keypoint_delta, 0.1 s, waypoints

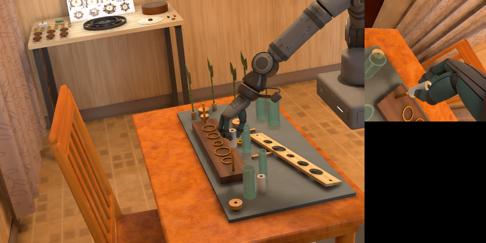R 70 685 1301, -6 100 4, -92 -4 -39, 12, tips 14 27 104, 18 51 105, 4 53 105. Base. Camera 845, -5 43 90, 99 11 0

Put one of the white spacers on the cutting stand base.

R495504502487499495510500505t501517494i499490496m500493497 B501501500
